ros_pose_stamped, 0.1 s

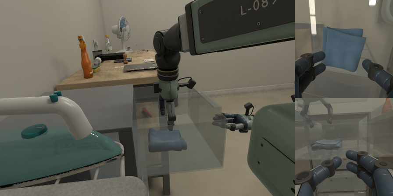R 589 117 729, 0 99 10, 100 0 0, 7, tips 0 -12 145, 12 11 147, -12 11 147. L 490 334 824, 18 0 -98, -98 0 -18, 62, tips 0 40 145, 12 -39 146, -12 -39 147. Camera -23 417 1092, 94 -4 -35, -7 -99 -8
right_pose: {position: {x: 0.5889, y: 0.1168, z: 0.7295}, orientation: {x: -0.473, y: -0.476, z: -0.524, w: 0.525}}
right_gripper: {position: 0.0067}
right_thumb: {thumb_x: 0.0000, thumb_y: -0.0124, thumb_z: 0.1454}
right_index: {index_x: 0.0115, index_y: 0.0114, index_z: 0.1469}
right_middle: {middle_x: -0.0115, middle_y: 0.0114, middle_z: 0.1468}
left_pose: {position: {x: 0.4896, y: 0.3339, z: 0.8237}, orientation: {x: -0.705, y: 0.704, z: -0.064, w: 0.063}}
left_gripper: {position: 0.0622}
left_thumb: {thumb_x: 0.0000, thumb_y: 0.0402, thumb_z: 0.1455}
left_index: {index_x: 0.0115, index_y: -0.0391, index_z: 0.1463}
left_middle: {middle_x: -0.0115, middle_y: -0.0391, middle_z: 0.1469}

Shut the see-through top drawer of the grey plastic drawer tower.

right_gripper: {position: 0.0069}
right_thumb: {thumb_x: 0.0000, thumb_y: -0.0126, thumb_z: 0.1455}
right_index: {index_x: 0.0115, index_y: 0.0112, index_z: 0.1470}
right_middle: {middle_x: -0.0115, middle_y: 0.0116, middle_z: 0.1469}
left_pose: {position: {x: 0.5064, y: 0.3264, z: 0.8846}, orientation: {x: -0.706, y: 0.702, z: -0.078, w: 0.048}}
left_gripper: {position: 0.0624}
left_thumb: {thumb_x: 0.0000, thumb_y: 0.0402, thumb_z: 0.1457}
left_index: {index_x: 0.0115, index_y: -0.0393, index_z: 0.1462}
left_middle: {middle_x: -0.0115, middle_y: -0.0386, middle_z: 0.1464}
